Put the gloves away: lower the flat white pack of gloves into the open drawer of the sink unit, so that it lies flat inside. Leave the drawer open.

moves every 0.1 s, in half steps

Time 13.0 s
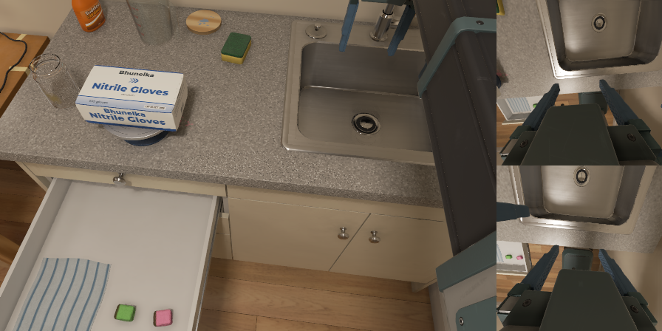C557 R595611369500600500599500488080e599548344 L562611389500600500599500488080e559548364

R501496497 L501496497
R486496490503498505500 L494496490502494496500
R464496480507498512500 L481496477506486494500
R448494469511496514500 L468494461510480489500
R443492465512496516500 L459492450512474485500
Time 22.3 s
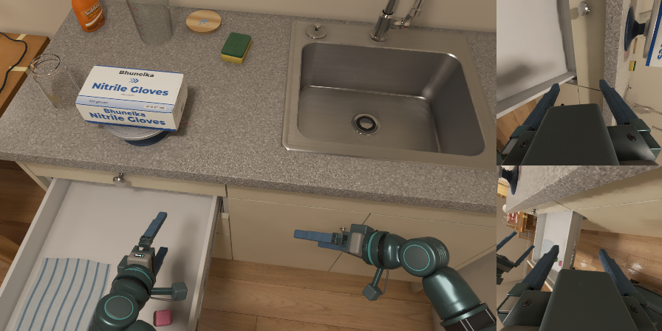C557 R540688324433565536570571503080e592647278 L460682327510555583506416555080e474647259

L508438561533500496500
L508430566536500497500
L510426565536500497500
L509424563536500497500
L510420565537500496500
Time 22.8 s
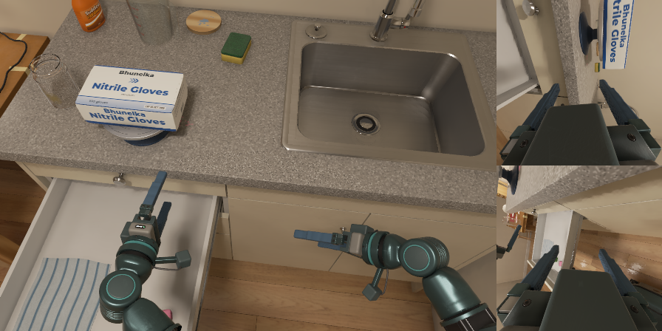C557 R540688324433565536570571503080e592647278 L462664345511526596503403526080e474647267

L508420566537500496500
L508424561534500498500
L506436555528500496500
L506450543522500498500
L503470524513500499500
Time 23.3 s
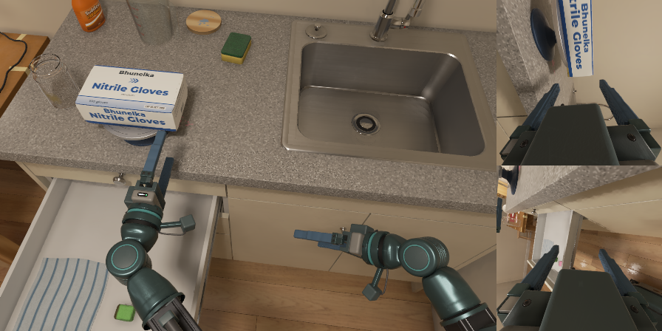C557 R540688324433565536570571503080e592647278 L464649360512501599500400501080e473647279

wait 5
L502496499
hold
hold
L499496522
L498498546
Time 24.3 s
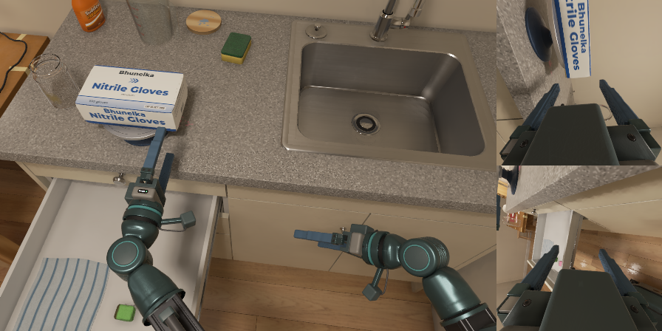C557 R540688324433565536570571503080e592647278 L464648363512500599500400500080e473647281

L501498554
L503496550
L505496542
L506496536
L507496531
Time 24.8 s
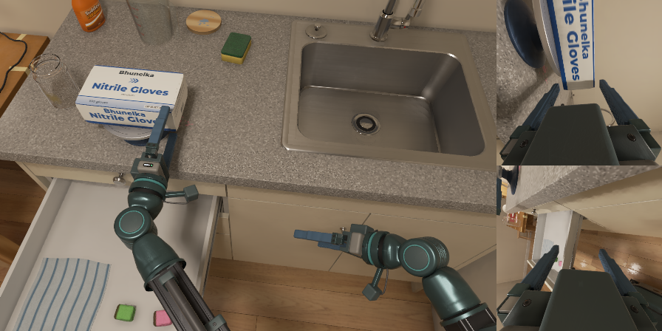C557 R540688324433565536570571503080e592647278 L464648376512500599500400500080e472647294

L507496526
L506496525
L504498521
L503498512
hold
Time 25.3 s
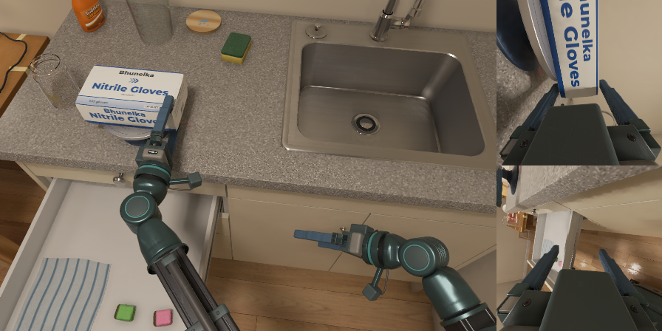C557 R540688324433565536570571503080e592647278 L465648382512500599500400500080e472647300

hold
L502496496500500500460
L501496497500500500460
L501496497501500502460
hold
hold
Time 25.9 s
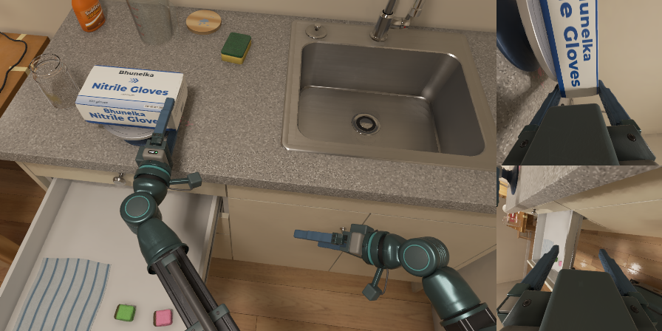C557 R540688324433565536570571503080e592647278 L465648382512500599501400500065e472647300

L502496499500500500460
L502496499500500500490
L502496499500500500490
L502496499500500500490
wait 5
L501488497504500500500
L501478494509500499500
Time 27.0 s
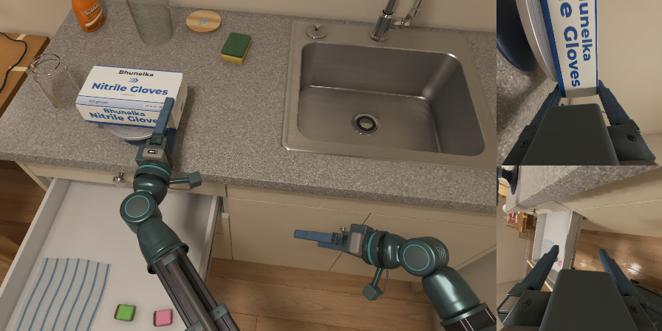C557 R540688324433565536570571503080e592647278 L465648382512500599500400500065e472647300

L500468493513500501500
L501464490515500502500
L499468484513500501500
L498476471508500502500
L496482448507500503500
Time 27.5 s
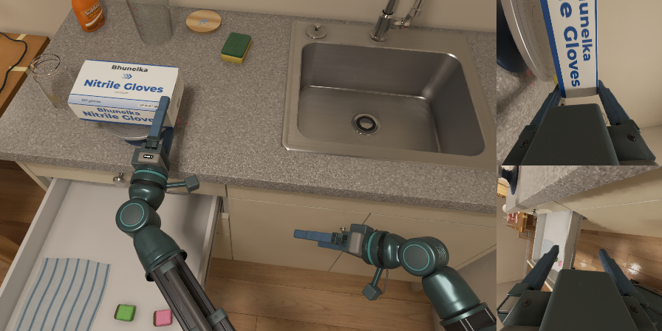C557 R540688324433565536570571503080e592647278 L464642379512490599499400490065e472647297

L493484429507500503500
L491486414505500504500
L488490401
L485492396
L482492396
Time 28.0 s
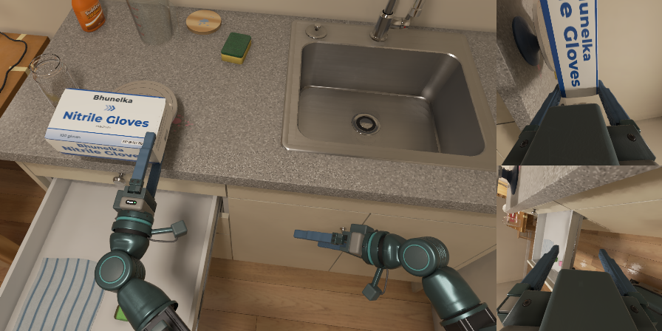C557 R540688324433565536570571503080e592647278 L461641355512488599499401488065e471647275

L476496397
L471504405498500504500
L477530437486502504500
L486558471473502505500
L491572482467500507500
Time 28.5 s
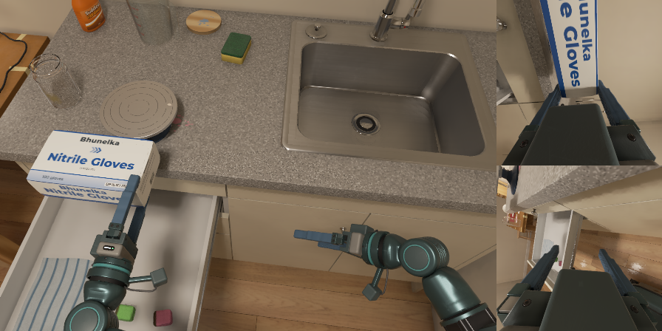C557 R540688324433565536570571503080e592647278 L454648335513501599500400501065e467647258

L492572479468500508500
L491570475468500508500
L491564475470500509500
L495552477475500509500
L497538480481500507500
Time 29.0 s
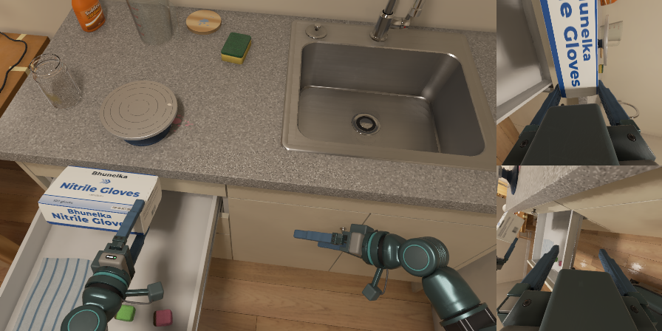C557 R540688324433565536570571503080e592647278 L452669329512534593504406534065e465647256

L499518487492500505500
hold
L501494497502500503500
L502494499
hold
R502502499e500506500 L502498499e500506500
R502512499e500516500 L502508499e499516498
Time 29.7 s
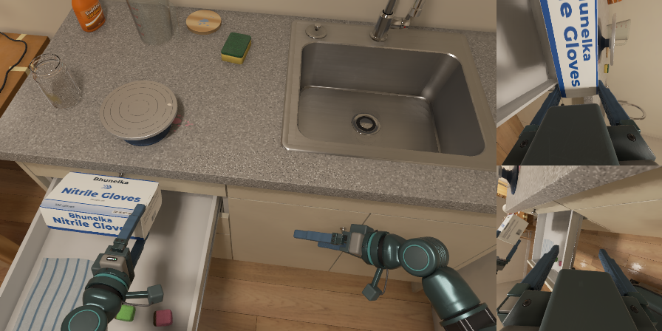C557 R540688324433565536570571503080e592648278 L451671328512537592505407537065e465648256

R502524499e500526500 L502520499e499526498
R502534499e500536500 L501530497e502536499
R503542498e500542500 L501538497e500542500
R503550498e497544502 L502546499e501544502
R502554499e495544503 L502552499e501544502
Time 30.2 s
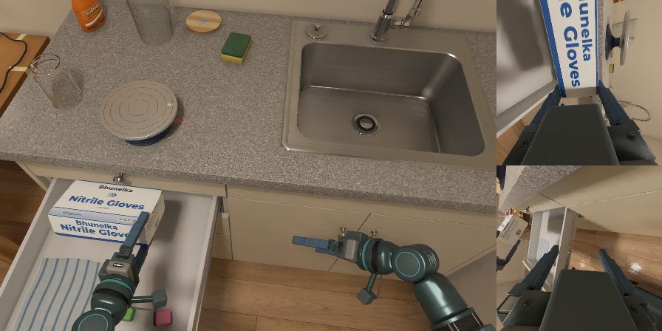C557 R540697324433565536570571503080e592658278 L451680328512537592505407537065e465658256

R501550497e497544502 L502546499e500544500
R501548497e498544501 L503542498507500503500e502544499
R502546499e498542501 L503540498e502542499
R502548499e498544501 L502544499e500544500
R502548499e498542501 L501544497e500542500
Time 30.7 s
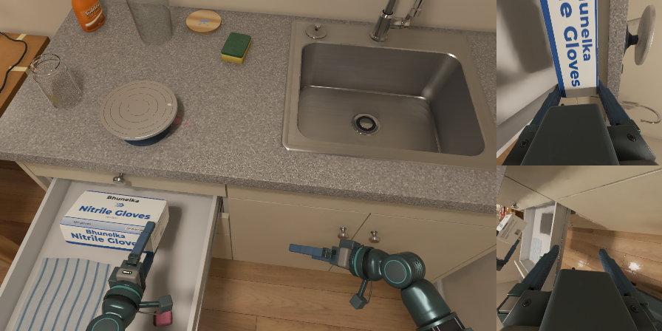C557 R540712324434566536571570503080e591670278 L452695328511539592506408538065e465670256

R502548499e500544500 L501544497e500544500
R502546499e500544500 L502540499e500544500
R502548499e500544500 L502542499e500544500
R502546499e500542500 L502542499e500542500
R501546497e500542500 L501542497e500542500
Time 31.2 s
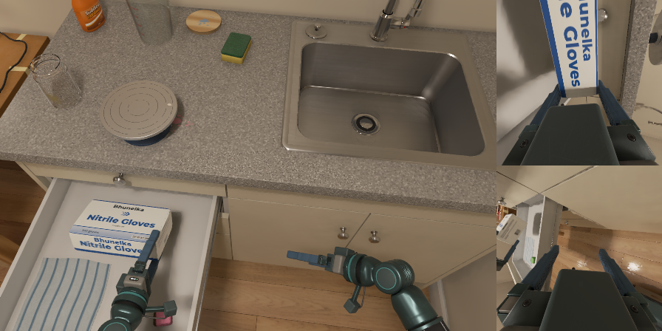C557 R540724324434566536571570503080e591683278 L451708328511539592506408538065e465683256

R502548499e500542500 L501542497e500542500
R502548499e500544500 L502542499e500544500
R502546499e500544500 L502544499e500544500
R502544499e502544499 L502540499e500544500
R502540499e503544498 L501534497e501544497
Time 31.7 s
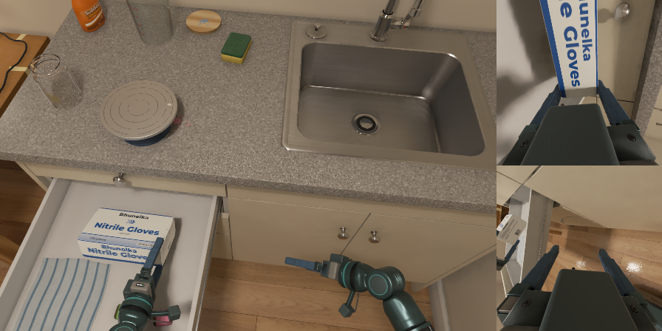C557 R540737324434566536571570503080e591695278 L452720328511538592506408538065e465695256

R502528499e504538495 L501524497e500538496
R502516499e503522498 L502512499e499522498
hold
hold
L503494501
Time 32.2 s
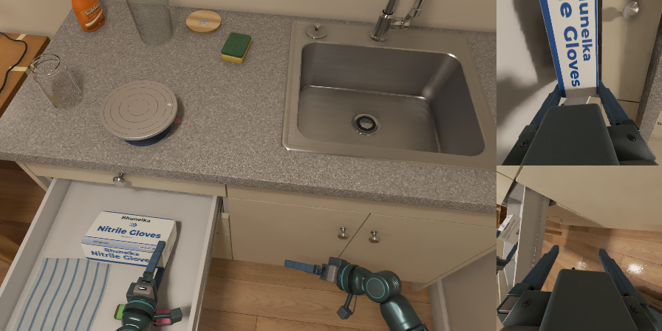C557 R540741324433564536570571503080e592701278 L451724328511537592506407536065e465701256

L503496517
L505496535
L507498545499500503500
L507502550498500504500
L510504546498500504500
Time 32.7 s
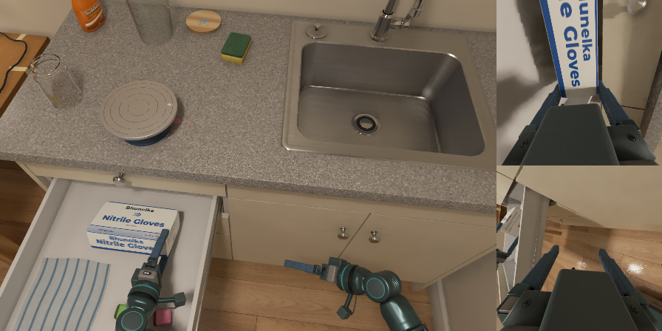C557 R540741324433564536570571503080e592701278 L453726338511539591506408538065e465701265

L506506536496500505500
L506508520495500503500
L503508508494500501515
L502502499
L502496499
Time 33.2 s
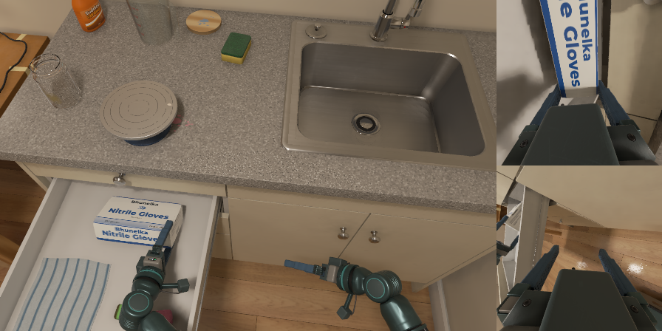C557 R540741324433564536570571503080e592701278 L454729343511544589506410544070e466701271

hold
L501498497500500500500
L501504497496500500500
L500510496493500500500
L499514494491500501500
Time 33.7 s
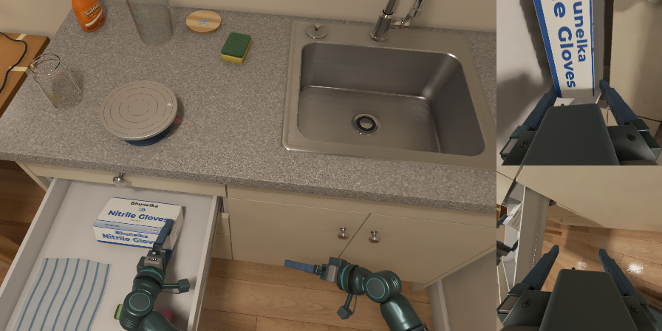C557 R540741324433564536570571503080e592701278 L454730343511546588506411545080e466701271

L499518491489500502500
L501518490489500502500
L503514489491500501500
L500510486493500500500
L498506482
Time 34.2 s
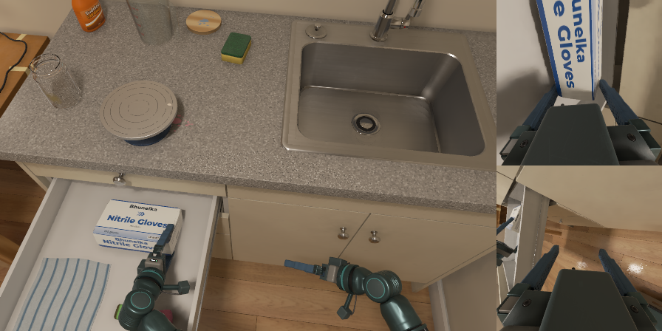C557 R540741324433564536570571503080e592701278 L453735340511554584507416553080e466701271

L499500479
L501500478
L500498477
L497498473
L496496467
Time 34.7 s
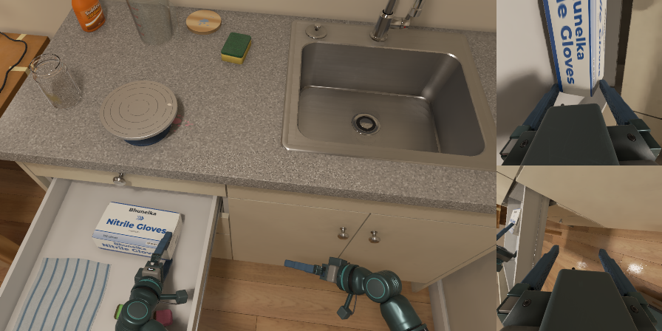C557 R540741324433564536570571503080e592701278 L452735335511554583507416554080e465701266

L497494464
L499494475
L501496490
hold
hold
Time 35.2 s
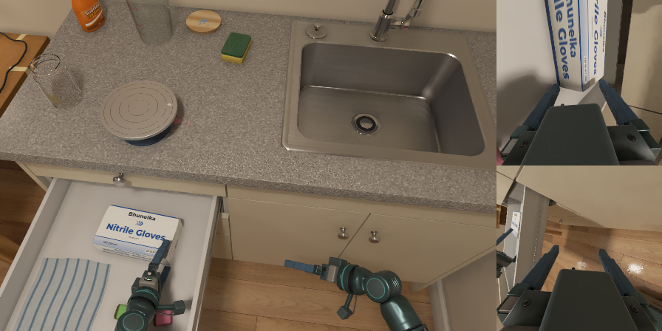C557 R540741324433564536570571503080e592701278 L452735330511554584507416553080e465701262

R502496499
R502490499e500494500 L500490500e500494500
R502480499e500482500 L502478499e500482500
R501466497e500468500 L502466499e502468499
R501456497e501460497 L502454499e502460499
R502446499e503456498 L500444500e501456497
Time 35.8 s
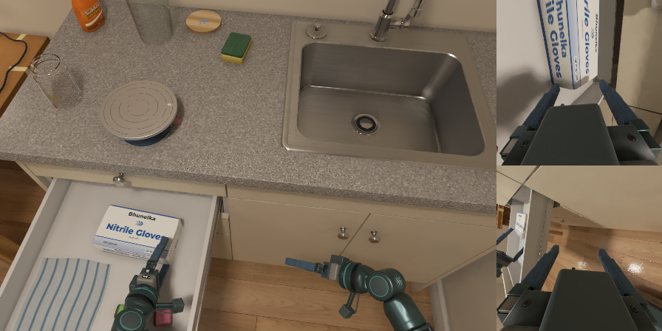C557 R540735324433564536570571503080e592695278 L452729330511554584507416554080e465695262

R500440500e505456497 L502438499e501456494
R500442500e503456498 L502442499e501456494
R502448499e502458499 L502448499e501458497
R502448499e502456499 L500446500e502456499
R502448499e502456499 L502448499e502456499
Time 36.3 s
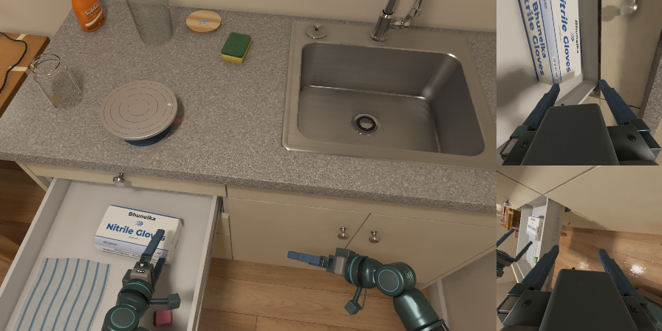C557 R540723324432563537569572504080e592682277 L452717330511553584507415552080e465682262

R502448499e502456499 L502448499e502456499
R502448499e502456499 L502446499e502456499
R502448499e500456500 L502446499e502456499
R502448499e500456500 L502448499e502456499
R502448499e502456499 L502448499e502456499
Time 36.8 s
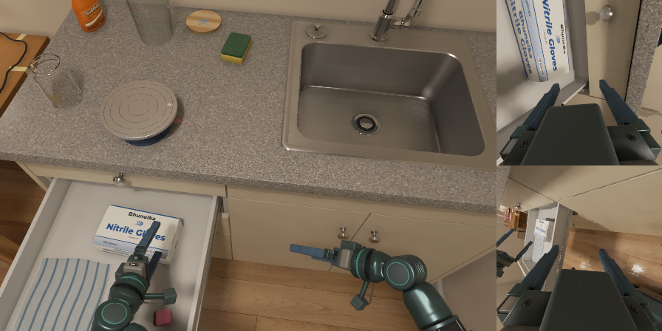C557 R540709324432563537569572504080e592669278 L452703330511553584507415552080e465669262

R502452499e500456500 L502450499e500456500
R502460499e497456502 L501458497e501456502
R500474500e497470502 L502472499e501470502
R499488498
L500498500
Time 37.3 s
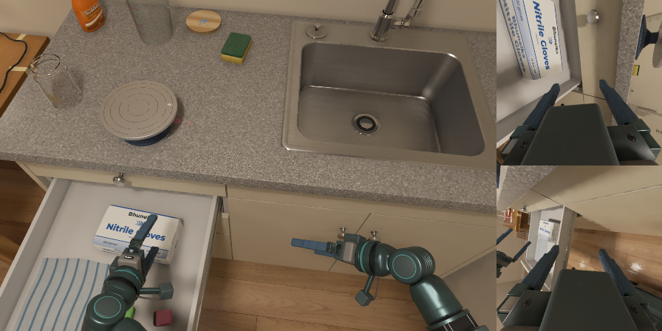C557 R540701324433565536570571503080e592660278 L452695330511554583507416554080e465660262

R502498499
hold
hold
hold
hold
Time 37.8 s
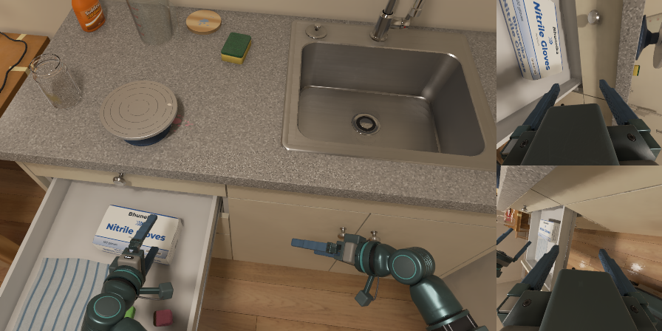C557 R540701324433564536570571503080e592661278 L452695330511554583507416554080e465661262

hold
hold
hold
hold
hold
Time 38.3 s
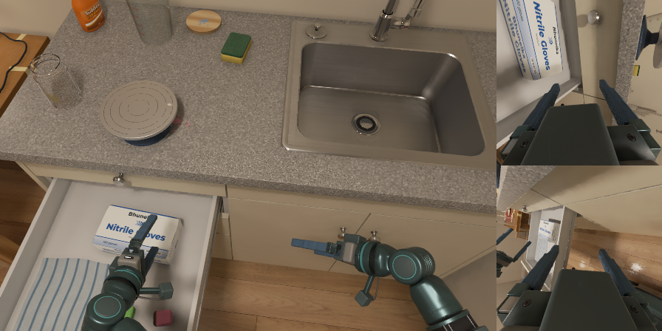C557 R540701324433564536570571503080e592661278 L452695330511554583507416554080e465661262

done
